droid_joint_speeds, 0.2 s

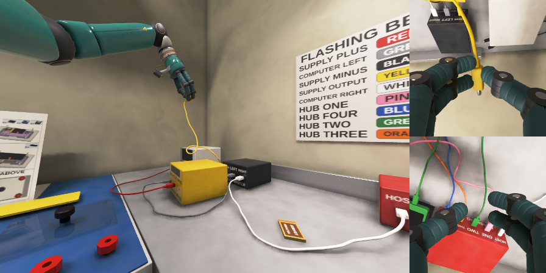R joints 119 75 -68 111 111 -100 -36, 447 -193 213, 0 0 -100, -21 98 0, 21, tips 0 -19 146, 12 19 147, -12 19 147. L joints 119 95 -64 78 -73 89 81, 574 424 346, 46 -22 -86, 43 90 0, 4, tips 0 11 145, 12 -9 146, -12 -11 146. Torso joints 406. Base. Head 36 0. Camera 172 53 187, 81 59 0, 59 -81 0

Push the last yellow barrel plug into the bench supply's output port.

[-0.05, -0.01, -0.03, 0.00, -0.03, 0.04, -0.01, 0.83, 0.000, 0.000, 0.000, 0.000, 0.000, 0.000, 0.000, 0.000, 0.000, -0.33, -0.05, -0.09, -0.03, -0.05, 0.08, -0.12, 1.00, 0.000, 0.000, 0.000, 0.000, 0.000, 0.000, 0.000, 0.000, 0.000, 0.014, 0.000, 0.000, 0.00, 0.00, 0.00]
